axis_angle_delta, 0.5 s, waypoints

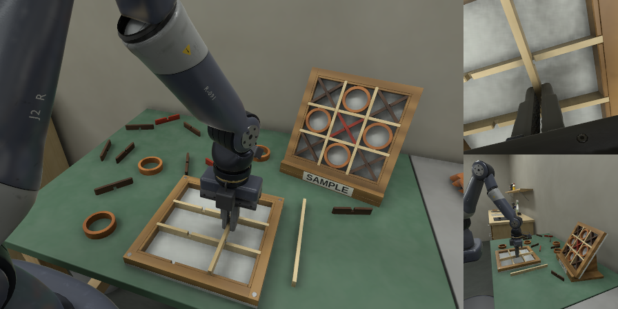R 396 -181 44, -3 1 -100, 1 -100 -1, 6. Base. Camera -3 -308 506, 78 25 -57, 32 -95 2

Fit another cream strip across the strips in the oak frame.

position: 0.1 0.0 -1.5; rotation: -0.10 0.99 -0.03 3.0; gripper: 0.0
base: 0.0 0.0 0.0
